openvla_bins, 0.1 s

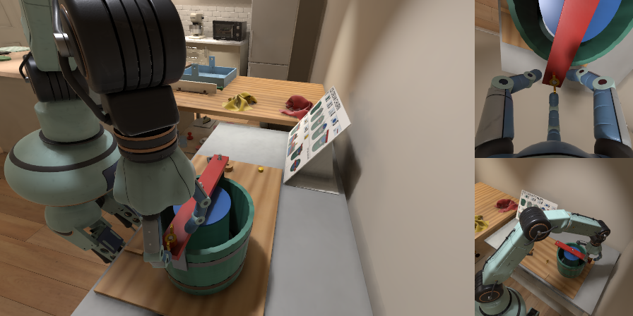R -100 113 319, -4 83 56, 89 28 -36, 46, tips 0 -31 146, 27 16 146, -27 16 146. Base. Camera 1295, 4 -83 -56

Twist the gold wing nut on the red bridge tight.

128 129 128 129 97 107 79 128 130 127 127 127 128 130 127 128 128 128 128
